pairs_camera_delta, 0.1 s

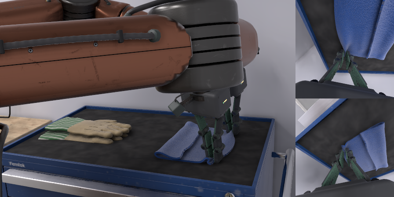R 157 128 896, 20 86 47, -76 -17 63, 9. L 239 79 1062, 23 84 49, -76 -15 63, 9. Camera 1345, -5 -97 -26

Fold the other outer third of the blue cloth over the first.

R: position x=-4 y=+5 z=+4 rotation rx=-0.6 ry=+0.1 rz=-0.3 grip=-5 | L: position x=-4 y=+6 z=+1 rotation rx=-0.2 ry=-0.1 rz=+0.3 grip=-2
